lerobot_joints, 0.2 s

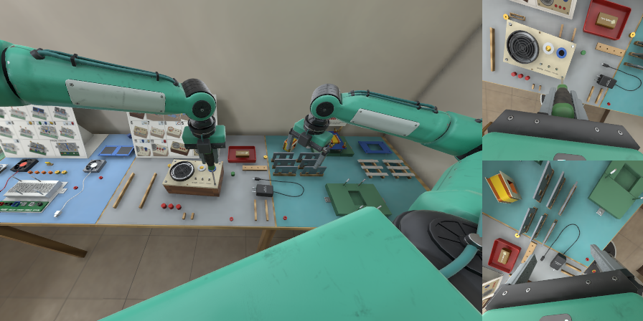R joints 76 79 -73 129 90 -94 -61, 424 -373 185, 0 0 -100, -94 -34 0, 110. L joints 117 9 -111 104 111 -69 69, 487 -54 221, 3 0 -100, -29 -96 -1, 29. Torso joints 624. Base. Head -20 49. Camera 128 -29 611, 62 -23 -75, -34 -94 0
{"right_j1.pos": 76.2, "right_j2.pos": 78.8, "right_j3.pos": -72.7, "right_j4.pos": 128.6, "right_j5.pos": 90.0, "right_j6.pos": -94.3, "right_j7.pos": -60.5, "right_grip.pos": 100, "left_j1.pos": 116.6, "left_j2.pos": 9.1, "left_j3.pos": -111.2, "left_j4.pos": 103.7, "left_j5.pos": 111.0, "left_j6.pos": -68.9, "left_j7.pos": 69.4, "left_grip.pos": 26, "t1.pos": 624.3, "forward.pos": 0.0, "left.pos": 0.0, "turn_left.pos": 0.0, "pan.pos": -20.1, "tilt.pos": 48.7}

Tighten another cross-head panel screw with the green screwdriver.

{"right_j1.pos": 76.1, "right_j2.pos": 78.8, "right_j3.pos": -72.7, "right_j4.pos": 128.6, "right_j5.pos": 90.0, "right_j6.pos": -94.2, "right_j7.pos": -60.6, "right_grip.pos": 100, "left_j1.pos": 113.3, "left_j2.pos": 10.2, "left_j3.pos": -108.1, "left_j4.pos": 103.7, "left_j5.pos": 108.1, "left_j6.pos": -71.2, "left_j7.pos": 44.6, "left_grip.pos": 0, "t1.pos": 624.8, "forward.pos": 0.1, "left.pos": 0.0, "turn_left.pos": 0.0, "pan.pos": -20.2, "tilt.pos": 48.7}
